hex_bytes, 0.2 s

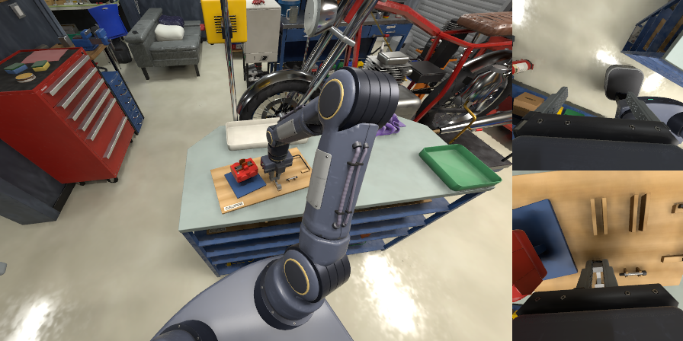R 76 625 472, 0 100 0, 94 0 34, 17. L -511 372 48, 0 100 0, 87 0 50, 110. Base. Head -30 51. Camera 658, 0 78 63, 100 0 0

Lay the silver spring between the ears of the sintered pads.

8007FB7BA7FF7F981CFFF800800800800800800000800800800800800
